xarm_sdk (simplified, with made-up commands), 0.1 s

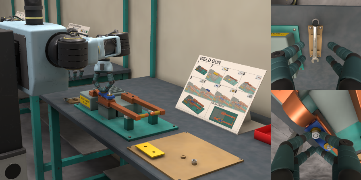R 425 122 129, -12 -12 -98, 72 -69 -1, 13, tips 19 -15 130, 19 14 130, -19 6 127, -19 -7 127. L 449 425 130, 3 3 -100, 11 99 3, 49, tips 19 33 131, 19 -32 131, -19 -32 131, -19 33 131. Base. Camera -524 -1290 611, 60 75 -27, 78 -63 1
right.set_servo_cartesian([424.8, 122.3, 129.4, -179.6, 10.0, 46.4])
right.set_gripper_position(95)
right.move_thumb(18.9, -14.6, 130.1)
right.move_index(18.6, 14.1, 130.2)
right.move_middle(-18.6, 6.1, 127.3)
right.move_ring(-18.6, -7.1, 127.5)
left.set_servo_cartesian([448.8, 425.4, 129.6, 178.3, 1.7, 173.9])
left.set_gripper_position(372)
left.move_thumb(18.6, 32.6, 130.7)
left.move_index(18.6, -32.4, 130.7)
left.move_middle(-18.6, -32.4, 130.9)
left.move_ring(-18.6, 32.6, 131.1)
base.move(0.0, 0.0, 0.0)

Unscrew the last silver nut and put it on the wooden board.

right.set_servo_cartesian([434.7, 117.2, 129.7, -180.0, 10.1, 85.3])
right.set_gripper_position(0)
right.move_thumb(18.5, -8.4, 127.8)
right.move_index(18.6, 2.6, 125.8)
right.move_middle(-18.6, 3.1, 125.9)
right.move_ring(-18.6, -4.1, 126.1)
left.set_servo_cartesian([448.5, 425.3, 129.8, 178.3, 1.7, 173.9])
left.set_gripper_position(376)
left.move_thumb(18.6, 32.8, 130.7)
left.move_index(18.6, -32.8, 130.8)
left.move_middle(-18.6, -32.8, 131.0)
left.move_ring(-18.6, 33.0, 131.2)
base.move(-0.1, 0.0, 0.0)
